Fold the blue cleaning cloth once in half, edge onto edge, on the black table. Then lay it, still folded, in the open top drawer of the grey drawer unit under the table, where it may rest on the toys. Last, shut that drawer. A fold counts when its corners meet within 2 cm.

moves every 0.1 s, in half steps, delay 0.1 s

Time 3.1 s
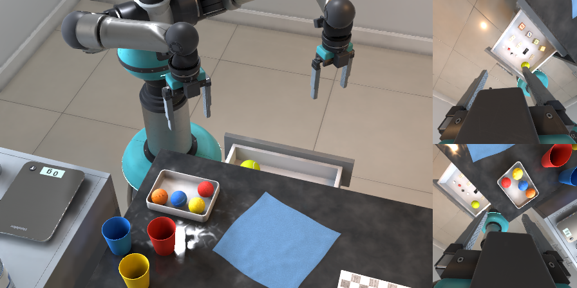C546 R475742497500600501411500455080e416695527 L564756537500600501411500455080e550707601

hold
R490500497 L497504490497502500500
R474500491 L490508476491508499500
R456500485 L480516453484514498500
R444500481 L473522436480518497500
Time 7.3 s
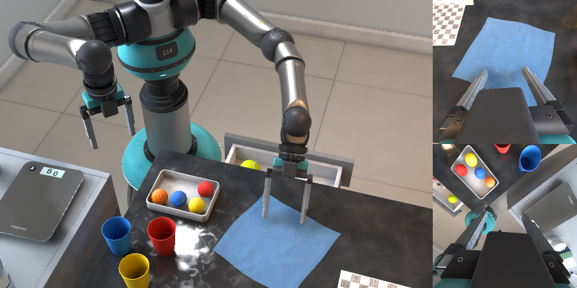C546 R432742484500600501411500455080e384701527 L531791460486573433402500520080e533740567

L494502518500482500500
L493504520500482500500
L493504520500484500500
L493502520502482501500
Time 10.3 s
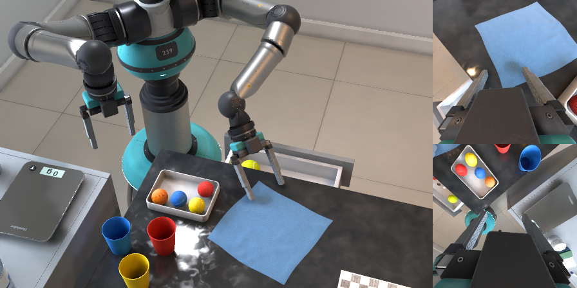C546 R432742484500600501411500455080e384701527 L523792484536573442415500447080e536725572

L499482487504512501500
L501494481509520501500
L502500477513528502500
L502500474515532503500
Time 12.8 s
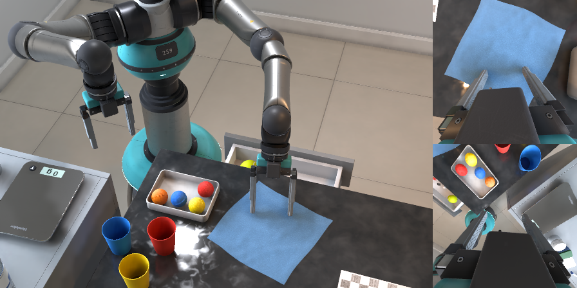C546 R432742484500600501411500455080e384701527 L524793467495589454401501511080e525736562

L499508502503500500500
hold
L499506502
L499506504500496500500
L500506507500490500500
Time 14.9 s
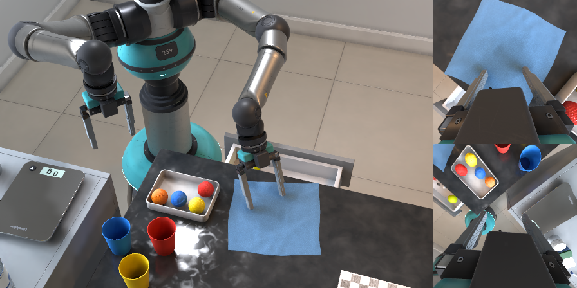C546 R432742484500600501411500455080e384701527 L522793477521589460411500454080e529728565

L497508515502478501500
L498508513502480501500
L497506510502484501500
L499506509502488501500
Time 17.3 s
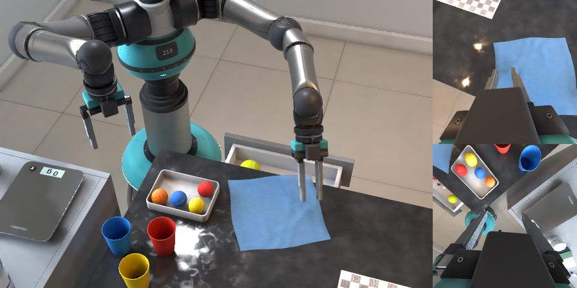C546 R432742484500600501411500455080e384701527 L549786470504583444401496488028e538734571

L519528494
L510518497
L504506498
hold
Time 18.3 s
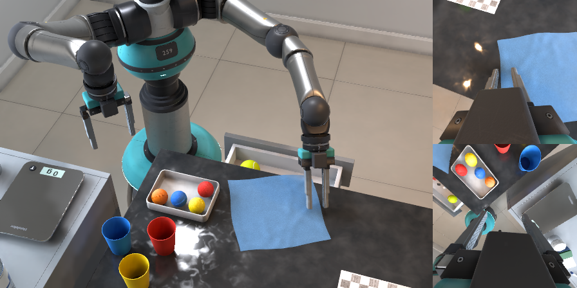C546 R432742484500600501411500455080e384701527 L553792470504582443401497489028e536739570

L498512499
L498510499
hold
hold
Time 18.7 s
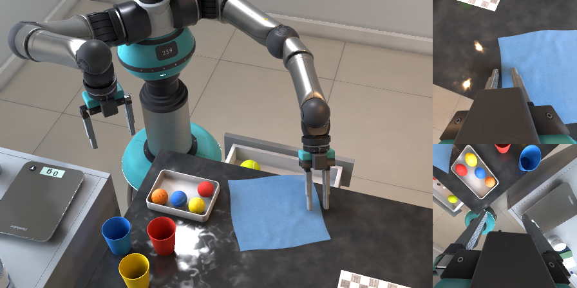C546 R432742484500600501411500455080e384701527 L553793470504582443401497489028e536740570

hold
L498510499502500501493
hold
L497510500
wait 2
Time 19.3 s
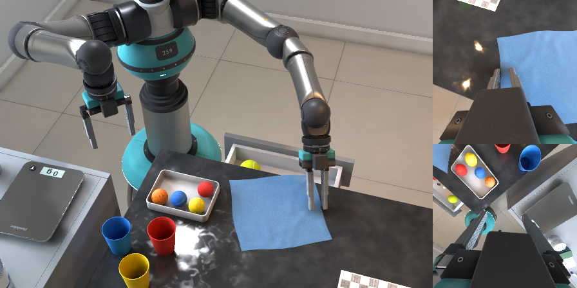C546 R432742484500600501411500455080e384701527 L553793470503582443401497489021e536740570

hold
hold
L499512502
hold
hold
L499510502
hold
hold
hold
hold
hold
L499512502
hold
hold
L499510502
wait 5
L499512502
hold
hold
L499510502
hold
hold
hold
hold
L499512502
hold
hold
L499510502
hold
hold
hold
hold
L499512502
hold
hold
hold
L499510502
hold
hold
hold
hold
L499512502503500500490
L499512502503500500490
L499510502503500500496
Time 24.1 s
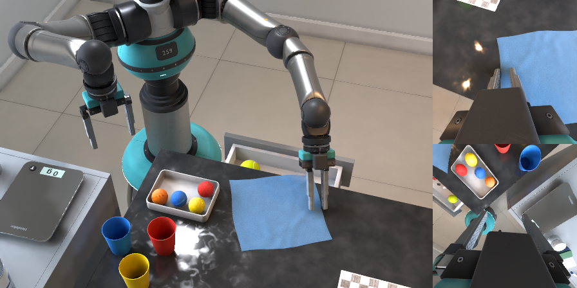C546 R432742484500600501411500455080e384701527 L553793470503582443401496489018e536740570

hold
L500512503500500500494
hold
L503510502503500500500
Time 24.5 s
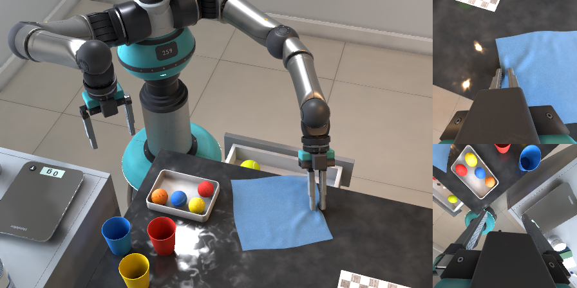C546 R432742484500600501411500455080e384701527 L553793470503582442401496489009e537740570

L502512501503500500503
L502512501503500500495
hold
L500510503
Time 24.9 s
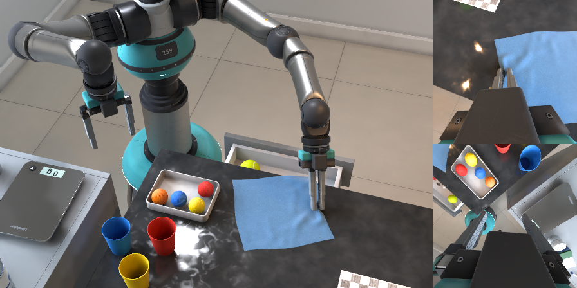C546 R432742484500600501411500455080e384701527 L553793470503581442401496489006e537740570

hold
hold
L502512504
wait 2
L496496502
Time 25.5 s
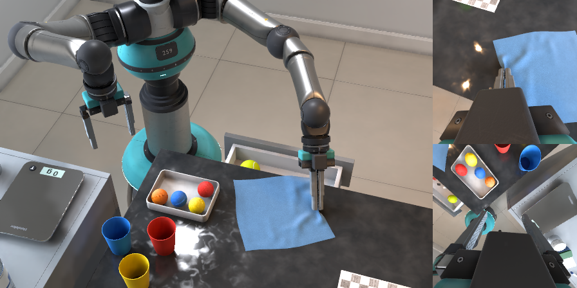C546 R432742484500600501411500455080e384701527 L553793470503581442401496489002e537740570

L487480501
L472468497
L458468497
L449480495502500497500
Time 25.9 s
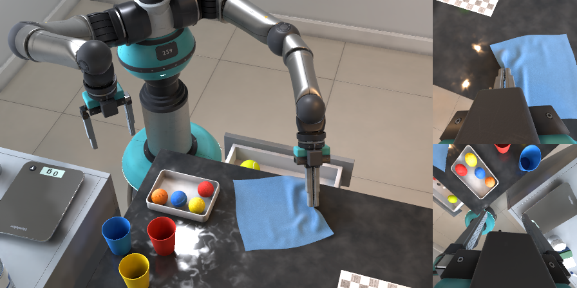C546 R432742484500600501411500455080e384701527 L549789470503582443401497489002e537738570

L446490493504500491500
L441500492508502486500
L443504493509502481500
L445508494510500480500
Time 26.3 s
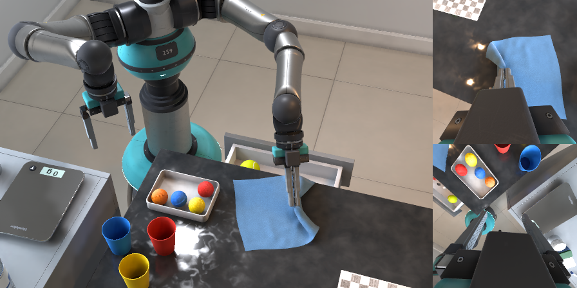C546 R432742484500600501411500455080e384701527 L537787468510584446401505490002e534734568

L445506494509500481500e458480472
L443504493510502480500e451486469
L443504493510502480500e447492471
L442506495510502480500e442494470
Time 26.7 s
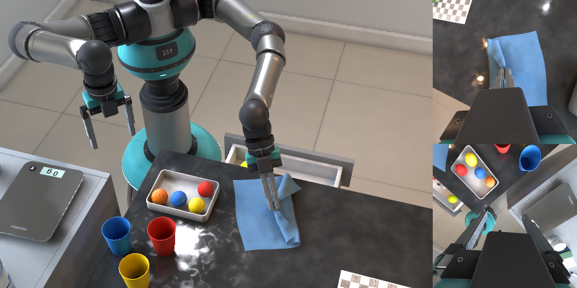C546 R432742484500600501411500455080e384701527 L524788467522585452402520492002e526731563

L445504494510502480500
L448502494510502480500
L452504495509502481500
L456506495507502483500
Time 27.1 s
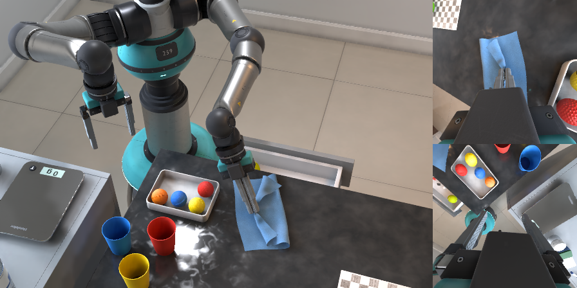C546 R432742484500600501411500455080e384702527 L513789465534584458406535495002e512731556

L459506495505502486500
L464506496505502489500
L470506498505502489500
L481502499
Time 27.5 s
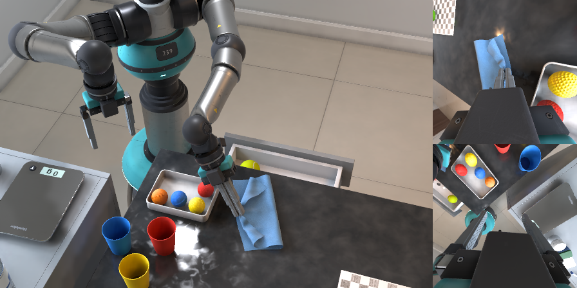C546 R432742484500600501411500455080e384702527 L504790465541582461410544498002e500733553

L493500500
hold
hold
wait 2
L498500499500500500521
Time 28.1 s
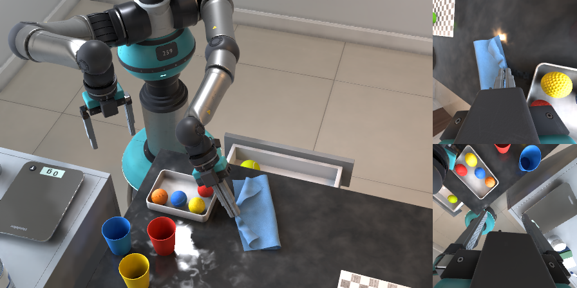C546 R432742484500600501411500455080e384702527 L502790464543582461411546499002e496734552

L494502498
L488502499
L488500499
L494500498
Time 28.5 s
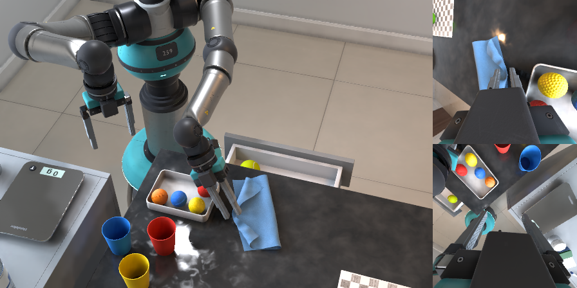C546 R432742484500600501411500455080e384702527 L501790464543582461411546499023e494735552

L498500499
hold
hold
L502500501501498506500
L502500501501496513507
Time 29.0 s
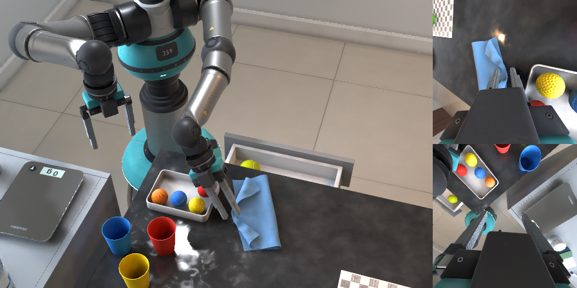C546 R432742484500600501411500455080e384702527 L500790464543582461411546499023e493735552

L506502502501492523500
L508502503500490530510
L506502505501490533500
L504502505500490534500
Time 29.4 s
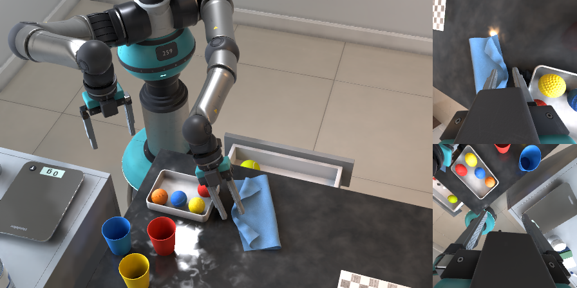C546 R432742484500600501411500455080e384702527 L501790465532588464405532494036e497735552

L505504511502492534500
L504508518506496532500
L503508517507500525500
L502506511505500516500
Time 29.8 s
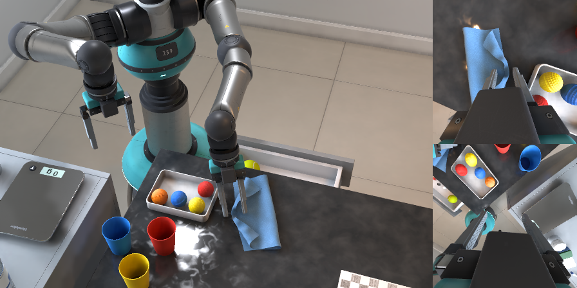C546 R432742484500600501411500455080e384702527 L502791467511594467401508489036e504735554

L501502506503500510500
hold
hold
L499500502501500498482
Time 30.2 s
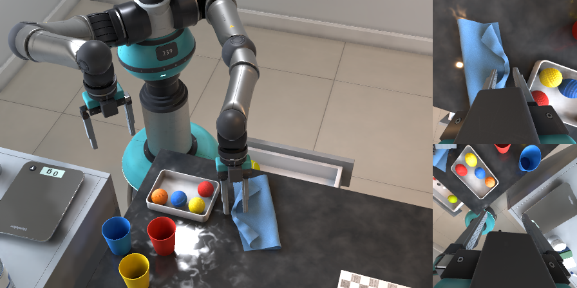C546 R432742484500600501411500455080e384702527 L503792468503595469401500489036e507736554

hold
hold
hold
hold
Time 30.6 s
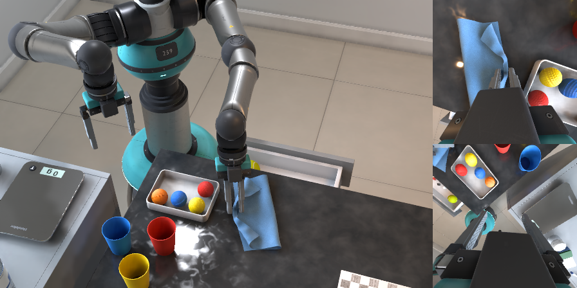C546 R432742484500600501411500455080e384702527 L502792469504595470401500489018e506736554

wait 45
L500500500500500500491
L500500500500500500491
L500500500500500500492
L500500500500500500495
